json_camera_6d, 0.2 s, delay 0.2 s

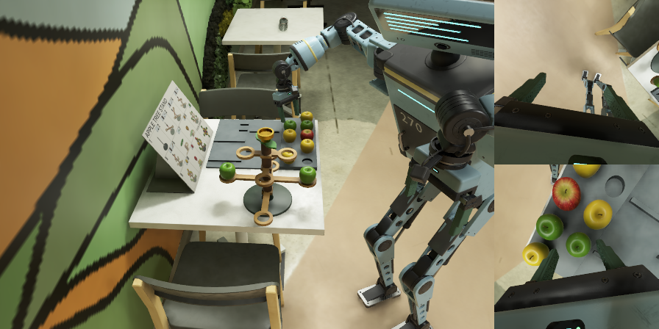R 188 -211 1763, 22 88 43, -78 42 -46, 72. L 361 86 789, 5 79 62, -39 -55 74, 110. Base. Camera 1749, -5 -79 -61
{"right": {"position": [0.188, -0.211, 1.763], "rotation": [0.584, 0.236, -0.777, -0.782, 0.420, -0.460], "gripper": 0.072}, "left": {"position": [0.361, 0.086, 0.789], "rotation": [-0.918, 0.281, -0.280, -0.393, -0.550, 0.737], "gripper": 0.110}, "base": [0.000, 0.000, 0.000]}

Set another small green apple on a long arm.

{"right": {"position": [0.187, -0.204, 1.766], "rotation": [0.583, 0.237, -0.777, -0.782, 0.422, -0.458], "gripper": 0.072}, "left": {"position": [0.362, 0.086, 0.789], "rotation": [-0.918, 0.281, -0.279, -0.393, -0.550, 0.737], "gripper": 0.110}, "base": [0.000, 0.000, 0.000]}
